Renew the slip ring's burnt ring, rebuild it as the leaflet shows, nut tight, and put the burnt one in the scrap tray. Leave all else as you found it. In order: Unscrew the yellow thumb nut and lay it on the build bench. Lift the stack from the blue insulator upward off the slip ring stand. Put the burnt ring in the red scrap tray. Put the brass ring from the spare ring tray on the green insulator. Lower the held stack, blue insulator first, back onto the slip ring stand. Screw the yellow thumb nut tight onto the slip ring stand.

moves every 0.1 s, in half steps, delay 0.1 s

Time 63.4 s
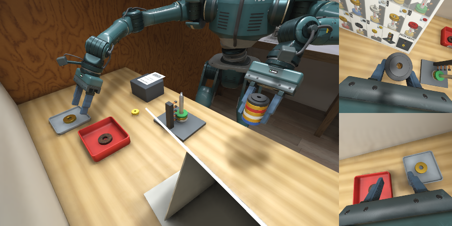C538 R414589372458582461431499573066e458537465 L551572332458582460431499572048e647531367

R429534557
R438534551
R455526539
R470516525
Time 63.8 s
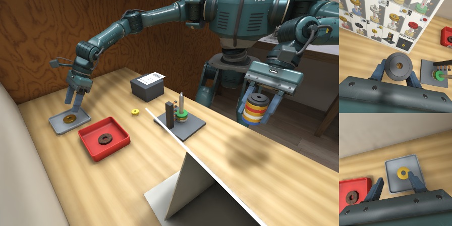C538 R402595382458582461431499573066e457539470 L551572332458582460431499572048e647531367

R487508511
hold
hold
hold
R495506496
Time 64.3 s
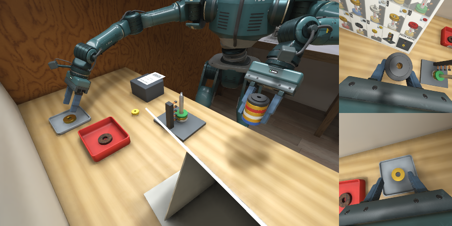C538 R400596384457582461431499573066e456540471 L551572332458582460431499572048e647531367

R489514495
R480530490
R475540490
R481544491
